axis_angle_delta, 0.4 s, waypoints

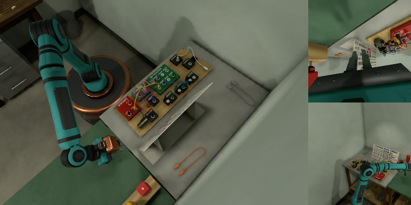R 766 -61 100, 11 71 -70, -98 20 5, 15. Camera 1059 23 1019, -39 18 -90, 55 84 -7

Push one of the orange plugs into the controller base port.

position: 4.4 -2.1 -2.8; rotation: -0.69 0.13 -0.72 7.9
